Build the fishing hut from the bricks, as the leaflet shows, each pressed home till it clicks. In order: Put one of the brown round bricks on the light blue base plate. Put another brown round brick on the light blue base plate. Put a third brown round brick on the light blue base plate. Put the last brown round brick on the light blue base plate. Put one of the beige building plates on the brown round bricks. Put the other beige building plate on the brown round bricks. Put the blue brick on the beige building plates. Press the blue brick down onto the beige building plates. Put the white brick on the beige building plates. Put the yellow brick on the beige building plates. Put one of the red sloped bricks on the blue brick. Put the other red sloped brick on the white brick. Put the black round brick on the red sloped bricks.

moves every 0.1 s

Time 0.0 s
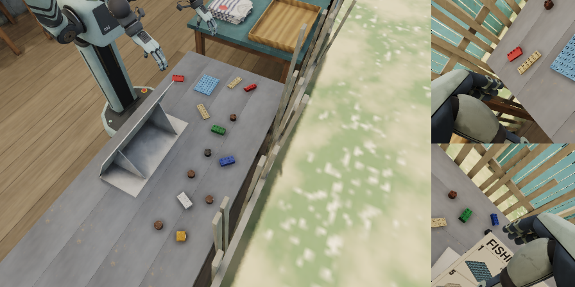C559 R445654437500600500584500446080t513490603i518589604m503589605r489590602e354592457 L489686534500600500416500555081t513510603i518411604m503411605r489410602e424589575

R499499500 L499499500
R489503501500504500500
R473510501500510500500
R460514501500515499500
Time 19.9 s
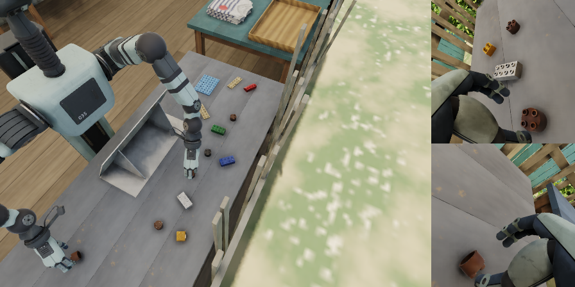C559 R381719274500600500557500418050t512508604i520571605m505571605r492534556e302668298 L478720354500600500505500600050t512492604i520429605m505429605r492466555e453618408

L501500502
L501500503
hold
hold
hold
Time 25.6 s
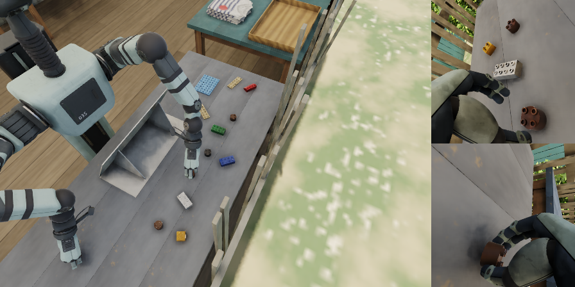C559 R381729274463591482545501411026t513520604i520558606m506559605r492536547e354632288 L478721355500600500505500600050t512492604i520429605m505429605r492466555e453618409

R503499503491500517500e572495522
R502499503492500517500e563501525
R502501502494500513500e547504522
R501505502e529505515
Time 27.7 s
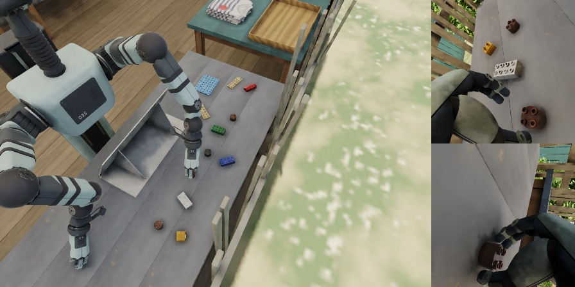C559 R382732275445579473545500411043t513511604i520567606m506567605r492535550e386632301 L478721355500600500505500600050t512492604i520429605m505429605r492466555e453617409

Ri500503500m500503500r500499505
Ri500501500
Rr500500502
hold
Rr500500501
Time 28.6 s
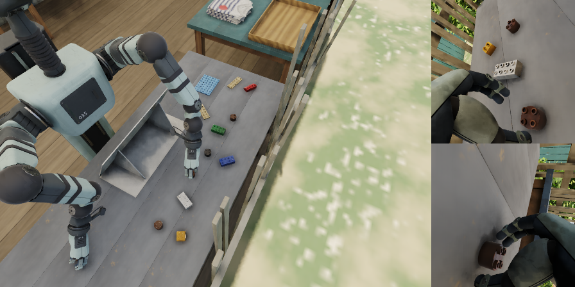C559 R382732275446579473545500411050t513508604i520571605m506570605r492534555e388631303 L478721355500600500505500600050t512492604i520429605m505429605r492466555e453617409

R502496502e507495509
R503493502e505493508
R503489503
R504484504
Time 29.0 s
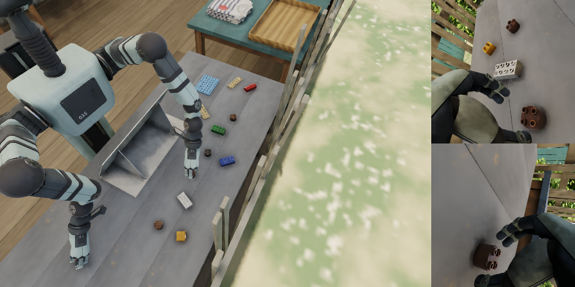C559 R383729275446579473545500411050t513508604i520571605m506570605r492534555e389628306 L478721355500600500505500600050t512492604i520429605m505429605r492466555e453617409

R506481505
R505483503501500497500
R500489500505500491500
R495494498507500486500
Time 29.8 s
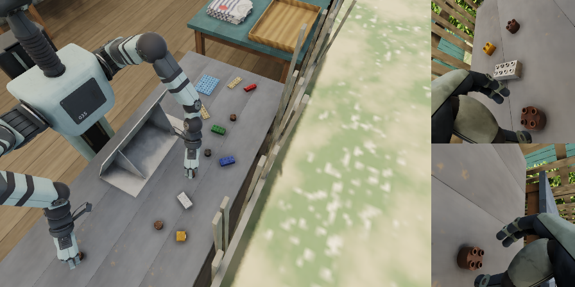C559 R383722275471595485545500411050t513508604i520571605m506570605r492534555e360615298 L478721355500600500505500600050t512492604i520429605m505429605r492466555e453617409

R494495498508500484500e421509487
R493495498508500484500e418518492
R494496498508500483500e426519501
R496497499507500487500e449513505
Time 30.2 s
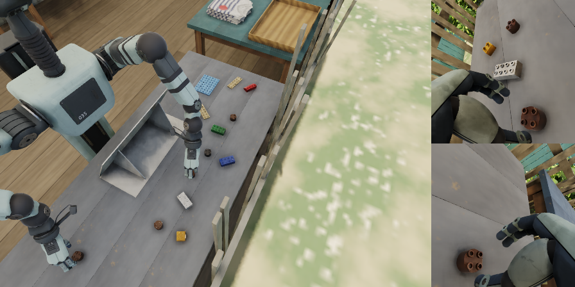C559 R381720274494600497545500411050t513508604i520571605m506570605r492534555e327620295 L478721355500600500505500600050t512492604i520429605m505429605r492466555e453618409

R499497501503500493500e477506504
hold
R500499501500500500500
hold
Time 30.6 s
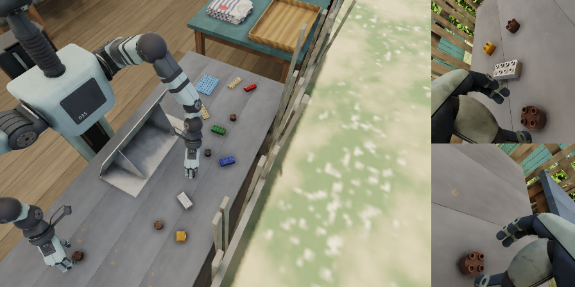C559 R382720274500600500545500411050t513508604i520571605m506570605r492534555e321622296 L478721355500600500505500600050t512492604i520429605m505429605r492466555e453618409

hold
L498511501
R500499501 L499523501t500497500i500502500m500502500
L499526501t500498500i500501500m500501500
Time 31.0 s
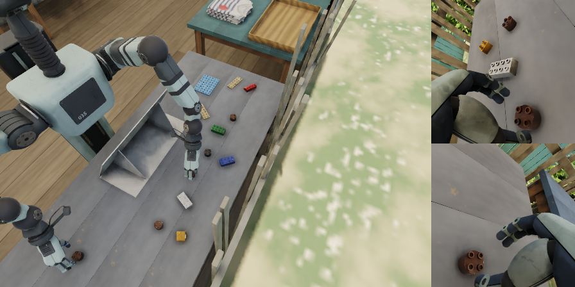C559 R381720274500600500545500411050t513508604i520571605m506570605r492534555e321622296 L478725355500600500505500600050t512492604i520430605m505430605r492466555e455621407

L500520501t500493500i500504500m500503500
L499512501t500499500i500501500m500501500
L499505502t500496500i500504500m500504500
L499501501t500496500i500505500m500505500
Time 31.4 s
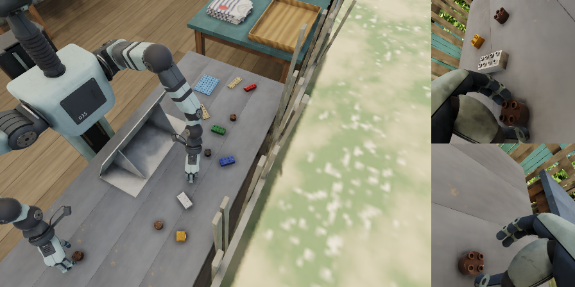C559 R381720274500600500545500411050t513508604i520571605m506570605r492534555e321622296 L478731355500600500505500600043t513488604i520432605m505432605r492466555e456625406

hold
Lt500496500i500505500m500505500
Lt500496500i500505500m500505500
Li500505500m500505500
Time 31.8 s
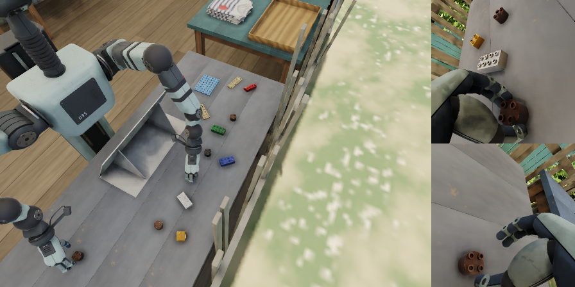C559 R381720274500600500545500411050t513508604i520571605m506570605r492534555e321622296 L478732355500600500505500600032t513483604i520439605m505438605r492466555e457626406

Lt500496500i500505500m500505500
Lt500496500i500505500m500505500
Lt500499500i500501500m500501500
R499499501500498500500 L499498501t501489497i499504498m500504498r500500499
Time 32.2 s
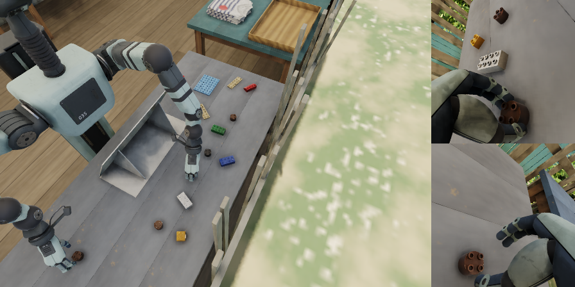C559 R381720274500600500545500411050t513508604i520571605m506570605r492534555e321622296 L478731355500600500505500600028t513482605i520442606m505442606r492466555e456626406

R500499502500491500500e500492504 L499492502t502479494i499509498m500508497r500500497
R500499502500483500500e506480510 L500483504500501500500t502474491i499512496m500511495
R499498501500475500500e510476512 L505475515t502476492
R499497501500470500500e508482510 L510474530500502500500t502476492i498513496m499513495r500500498
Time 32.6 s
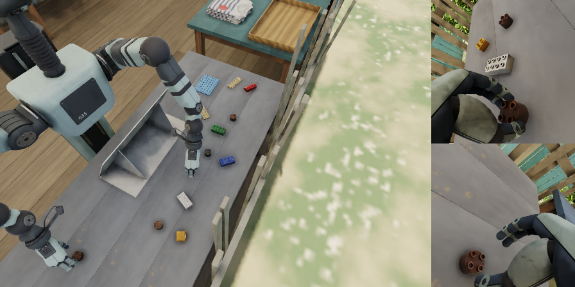C559 R381720274500600501568501426050t513508604i520571605m506570605r492534555e323615300 L479724358500600500506500600024t513479604i521443605m506442605r492466552e455621408

R500496501499466499500e510487506 L516480546r500500498
R500497501500466499500e517491502 L519490555r500500498
R500497500500466499500e525493498 L521498561
R501497501500465499500e531496495 L520501563r500500498
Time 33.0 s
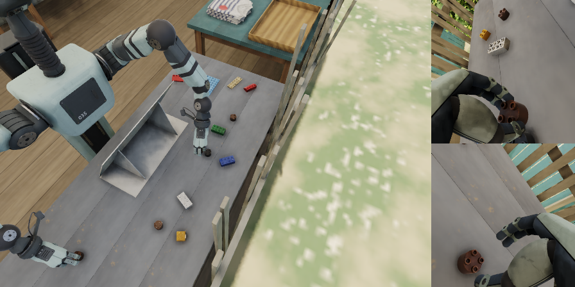C559 R381719274500600501594500467050t513508604i520571605m506570605r492534555e329610301 L487721381500600500508500600024t513480604i520443605m504443605r492466550e459616421

R501498502500466500500e532501493 L516501562500498500500
R500499501500466500500 L513500563500497500500
R500500501500466499500 L510500565500495500500r500499498
R500500501500466499500 L507501566500494501500
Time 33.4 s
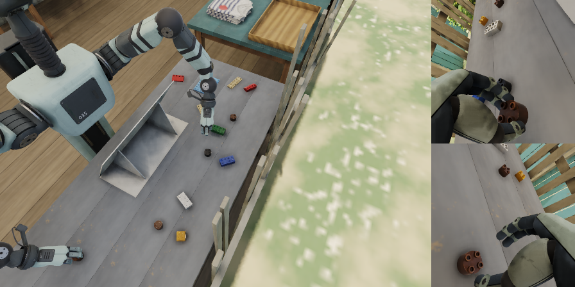C559 R382719274500600500600500510050t513508604i520571605m506570605r492534555e338612298 L492721404500600500503500600024t513480604i520443605m504443605r492466549e463615437

R500500501500468500500 L504501563500494500500
R500501501500471500500 L503502563501493500500
R500504501500477500500 L501501563501492500500r500499499
R500506501500484500500 L499500563500491500500
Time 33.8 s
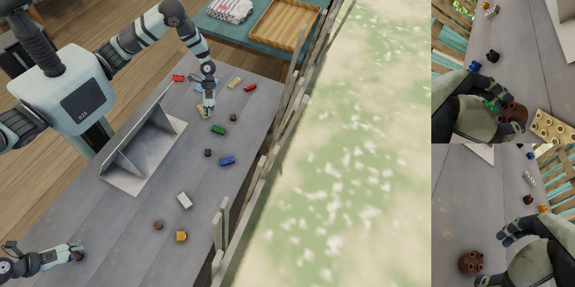C559 R382720274500600500586500552050t513508604i520571605m506570605r492534555e343616295 L493721434500600500492500600024t513480604i520443605m504443605r492465547e464615452

R499504501500491500500 L498500564500491500500
R499501501 L498500566500491500500
L498500565500491500500
L497500563500490500500
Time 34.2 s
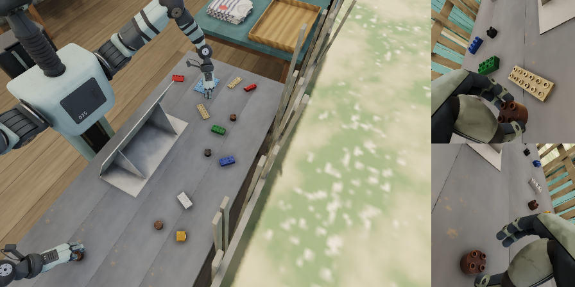C559 R382721274500600500583500556050t513508604i520571605m506570605r492534555e345618294 L492722461500600499478501598024t513480604i520443605m504443605r492464546e462617468

L496501559501491500500
L496503551501493500500
L498508536500495500500
L499513521500497500500
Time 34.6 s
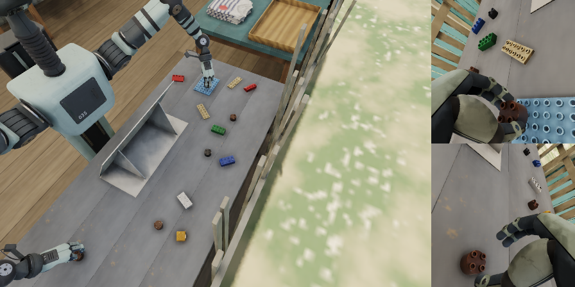C559 R382721274500600500583500556050t513508604i520571605m506570605r492534555e345618294 L491724479500600500469500595024t513480604i520443605m504442605r492464546e459622481

L499510509
hold
R499500500
hold
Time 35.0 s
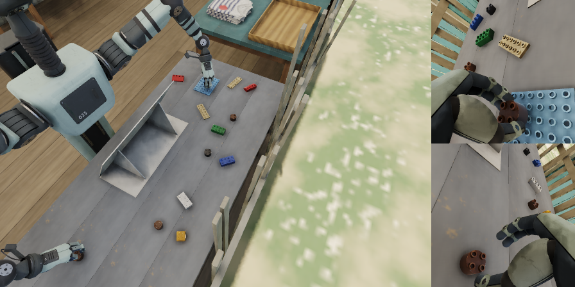C559 R382721274500600500583500556050t513508604i520571605m506570605r492534555e345618294 L491726480500600500469500595024t513480604i520443605m504442605r492464546e459624483

hold
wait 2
L499500499
hold
hold
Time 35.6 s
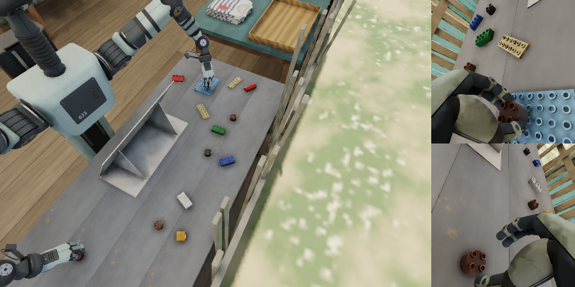C559 R382721274500600500583500556050t513508604i520571605m506570605r492534555e345618294 L491726480500600500469500595024t513480604i520443605m504442605r492464546e459624482

hold
R499512501 L498502498500498500500
R499523502t500503500i500498500m500498500 L497504495
R499525501t500502500i500499500m500499500 L497504495
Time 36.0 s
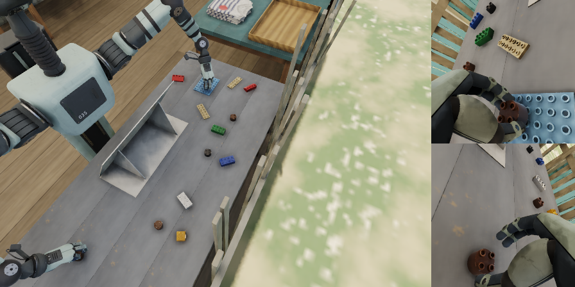C559 R382727275500600500583500556048t513509604i520570605m506570605r492534555e346621292 L490727479500600500467500594024t513480604i520443605m504442605r492464546e459624482

R499518500t500508500i500496500m499497500r500500499 L498503497
R499511501t500501500i500498500m500499500r500499500 L499503500
R499505501t500504500i500495500m500495500r500500501 L499504500
Rt500504500i500495500m500495500r500500501 L500504500
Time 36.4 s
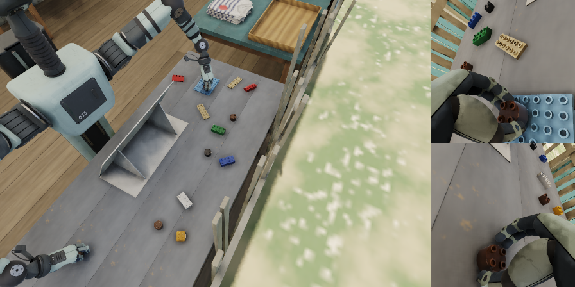C559 R382731275500600500583500556041t513513604i520566605m506566605r492533556e347625290 L490729478500600500467500594024t513480604i520443605m504442605r492464546e460625482

R499501500i500495500m500495500 L501504499
Rt500504500i500495500m500495500
R500500500t500504500i500495500m500495500 Lt501476492m501512496
Ri500495500m500495500
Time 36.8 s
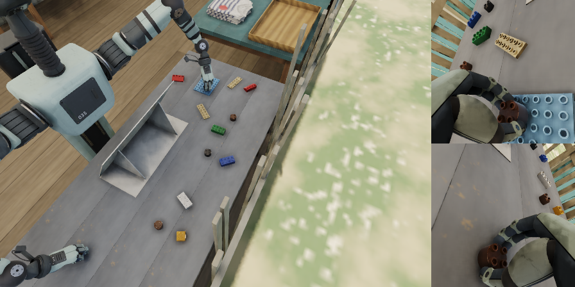C559 R382732275500600500583500556030t513518604i520560605m505560605r492534556e347626290 L490729478500600500467500594024t513480604i520443605m505443605r492464546e460626482

R500499500t500504500i500495500m500495500
Rt500499500i500495500m500495500
Rt500504499i500498499m500498499r500500499 L500499501
Rt501515496i499495498m500494497r500500498 L500498502
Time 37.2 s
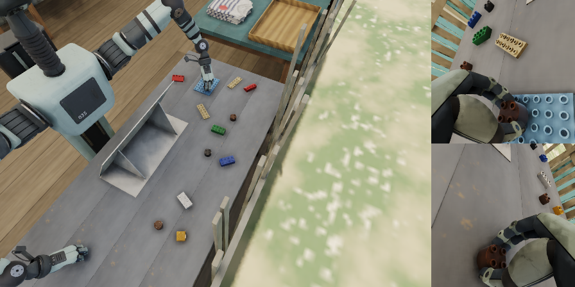C559 R382732274500600500583500556027t513517604i520557605m505557605r492534556e347626290 L491729478500600500467500594024t513480604i520443605m506442605r492464546e460626482

Rt502525493i498491497m499491496r500500497
Rt502526492i498489497m499489496 L499500501
Ri498488497r500500498 L500501501
Rm500488495r500500498 L500502500
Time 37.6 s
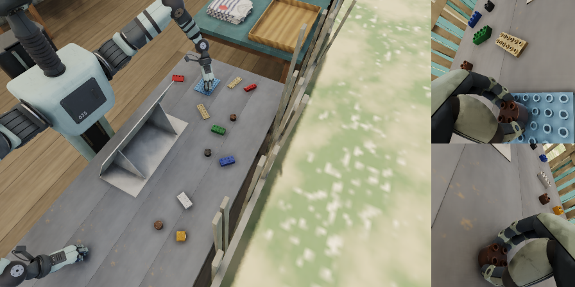C559 R382732274500600500583500556024t513520604i519557605m504557605r492534553e347626290 L491729479500600500467500594024t512480604i520443605m506442605r492464546e460626482

Rr500500498 L500502500
Rr500500498
hold
Rm500488496r500500498
hold
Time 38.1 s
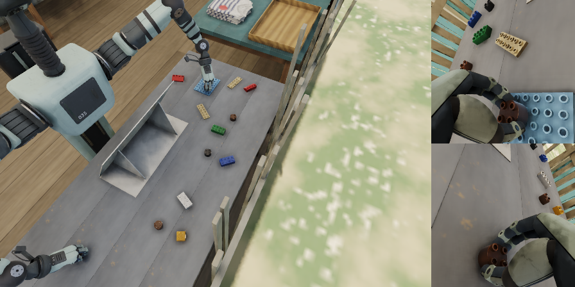C559 R382732274500600500583500556024t513520604i519557605m505557605r492534550e347626290 L491729478500600500467500594024t512480604i520443605m506442605r492464546e460626482

L500503500
Rr500501498 L500506500
L500508500
L500510501
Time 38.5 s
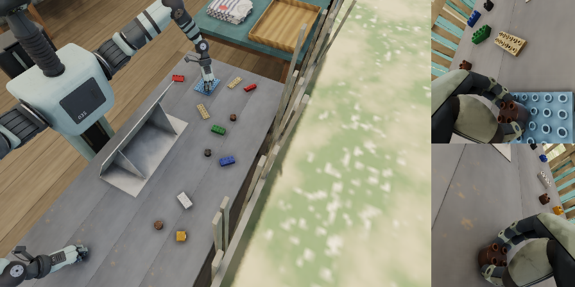C559 R382732274500600500583500556024t513520604i519557605m505557605r492535548e347626290 L491730478500600500467500594024t512480604i520444605m506443605r492464546e460627483

L500509501
Rr500501499 L500508501
hold
hold
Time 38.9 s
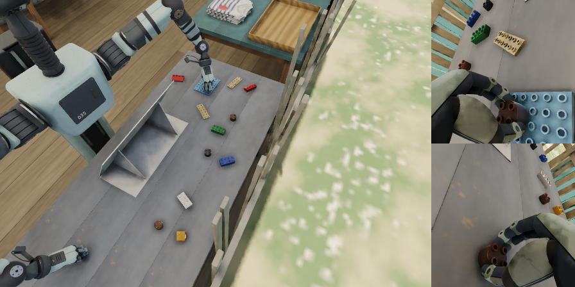C559 R381732274500600500583500556024t513520604i519557605m505557605r492535547e347626290 L491731478501600500467500594024t512481604i520444604m506444604r492464546e461627483

R500490501 L500504502t501486497i499505499m499505499
R503480502 L500500502t500499500i500500501m500500501
R515473508 Lt500501500i500499500m500499500
R529472516 L500500501
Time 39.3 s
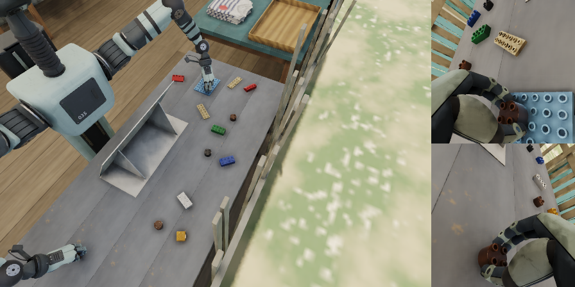C559 R384725275500600500583500556024t513520604i519557605m505557605r492536547e347621292 L491730478500600500467500594027t512482604i520443605m506442605r492464546e460627483

R543478523 Lt500500499i500499499m500499499
R551484527 Lt500501500
R550489528 L499497500t500505500i500495500m500495500
R541492525 L499494500t500508500i500490500m500491500r500501504
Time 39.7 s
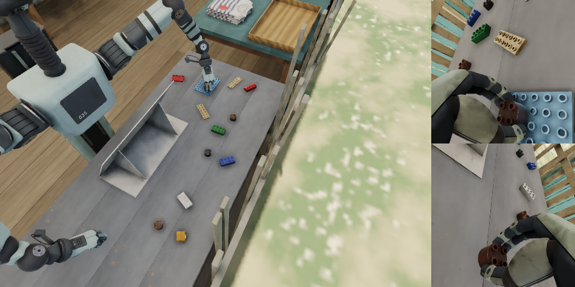C559 R403718286500600500583500556024t513520604i519557605m505557605r492536547e357614298 L491730479500600500467500594031t512484604i520441604m506440604r492464546e460627482

R523496515 L499487500i500491501m500491501
R507498505 L499482496t501500500i500498501m500498501r500501504
L501479481500503500500t500501500i500498500m500498500r500501505
Rt501524492r500501500 L505481465500507500500t500502500i500496500m500497500
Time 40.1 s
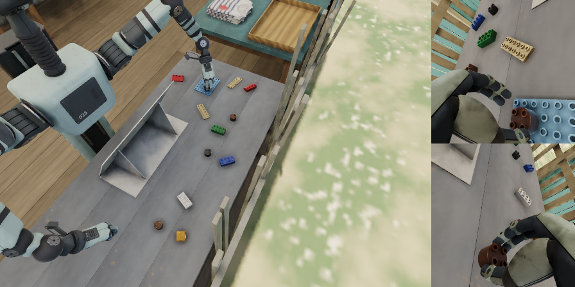C559 R410717290500600500583500556024t513520604i519557605m505557605r492536547e360613299 L492724476500600500468500595042t513489604i520434605m506434605r492466551e460622479

L507487450500510500500r500501504
L507493441500511500500
L506495437500511500500
L503495438500510500500
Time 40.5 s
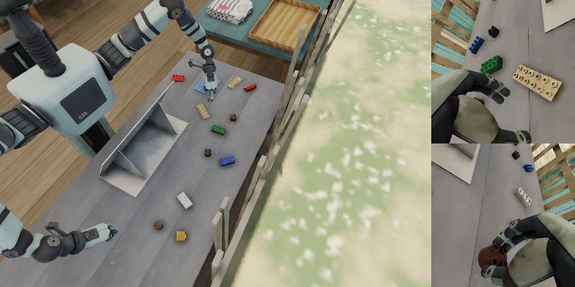C559 R410717289500600500583500556024t512520604i519557605m505557605r492537547e360613299 L495720453500600500483500599049t512492604i520429605m506430605r492467555e463617465

L500495437500509500500
L498496437499508500500
L496496436499507500500
L494496438500506500500
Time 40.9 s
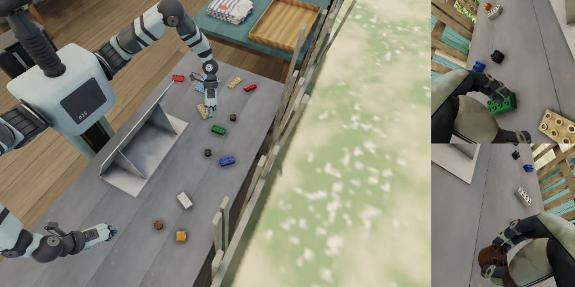C559 R410717289500600500583500556024t512520604i519557605m505557605r492537547e360613299 L495719426500600500495500600050t512492604i520429605m506430605r492467555e464614450

L490496439500505500500
L488496438500505500500
L485496439499504500500
L484496439499503499500
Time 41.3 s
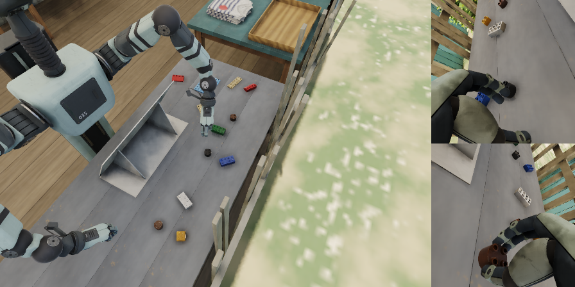C559 R409717289500600500583500556024t512520604i519557605m505557605r492537547e360613299 L491718400500600500502500600050t512492604i520429605m506430605r492467555e461612434

L481497441
L479498441500501500500
L477498442
R500499501 L476498443
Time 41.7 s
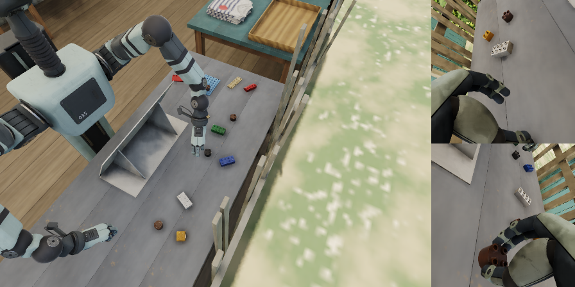C559 R409717289500600500583500556024t512520604i519557605m505557605r492537547e360613299 L482717375500600501504499600050t512492604i520429605m506430605r492467555e455612419

L475499444
L473500444499499499500
L472501446499498499500
L471501448500497500500e483508474
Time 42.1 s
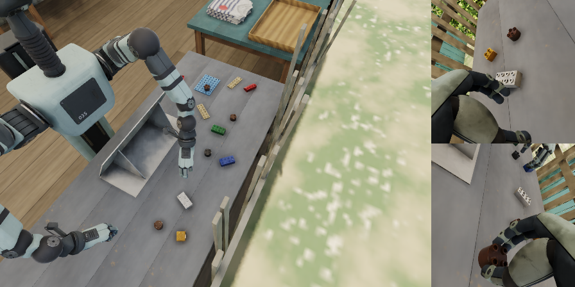C559 R410717289500600500583500556024t512520604i519557605m505557605r492537547e360613299 L472717351500600500502500600050t512492604i520429605m506430605r492467555e447613406

L473501453500497500500e489508482
L477500461499498500500e497509489
L487499478e501506495
Le502503499
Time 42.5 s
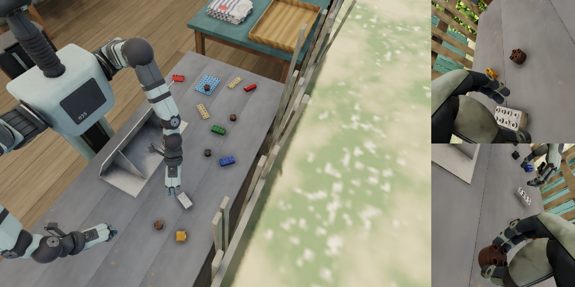C559 R409717289500600500583500556024t512520604i519557605m505557605r492537547e360613299 L463718335500600500499500600050t512492604i520429605m506430605r492467555e444616400

L499499501
L499499502
hold
hold
hold
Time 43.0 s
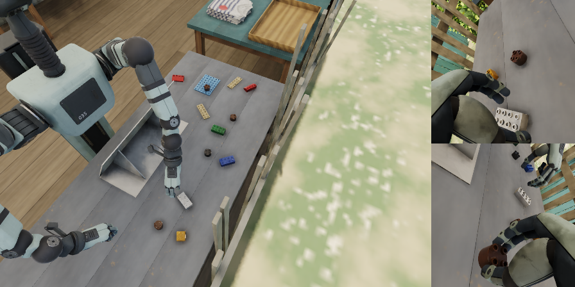C559 R410717289500600500583500556024t512520604i519557605m505557605r492537547e360613299 L462717335500600500500500600050t512492604i520429605m506430605r492467555e444616401

L501499502
hold
hold
hold
B500502503
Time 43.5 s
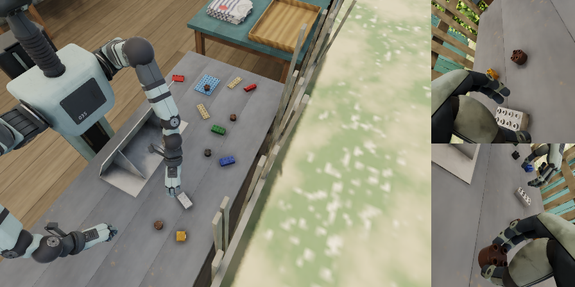C559 R410717289500600500583500556024t512520604i519557605m505557605r492537547e360613299 L463717335500600500500500600050t512492604i520429605m506430605r492467555e445616401

B501507512
B503515525
B504523538
L502500504 B505530551
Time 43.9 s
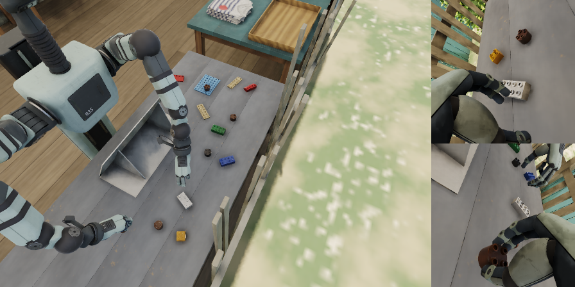C559 R424717299500600501578500563024t512520604i519557605m505557605r492537547e371613304 L473717349500600500491500600050t512492604i520429605m506430605r492467555e449616411

B505536561
B505541569
B505545575
B506546579
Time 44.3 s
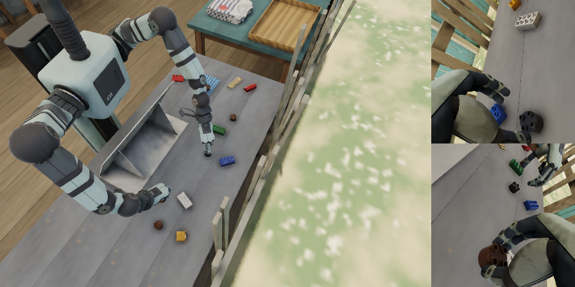C559 R456717328500600500564500577024t512520604i519557605m505557605r492537547e402613321 L494717387500600500471500596050t512492604i520429605m506430605r492467555e458616441

B506546579
B506546578
B505543573
B505538565
